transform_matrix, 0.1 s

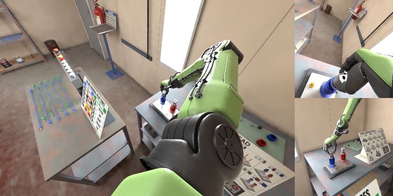R 362 -612 998, 0 0 -100, 87 -49 0, 22, tips 15 26 125, 24 63 125, 7 63 125, -10 43 56. Base. Head -52 50. Camera 97 -61 1642, 39 -51 -77, -79 -61 0
matrix: 0.491 0.871 -0.001 0.362 0.871 -0.491 0.000 -0.612 -0.001 -0.001 -1.000 0.998; gripper: 0.022; thumb: 0.015 0.026 0.125; index: 0.024 0.063 0.125; middle: 0.007 0.063 0.125; ring: -0.010 0.043 0.056
base: 0.000 0.000 0.000
head: -0.909 0.873

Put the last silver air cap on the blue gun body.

matrix: 0.491 0.871 -0.002 0.363 0.871 -0.491 0.000 -0.612 -0.001 -0.002 -1.000 0.996; gripper: 0.008; thumb: 0.016 0.036 0.122; index: 0.023 0.059 0.124; middle: 0.007 0.059 0.124
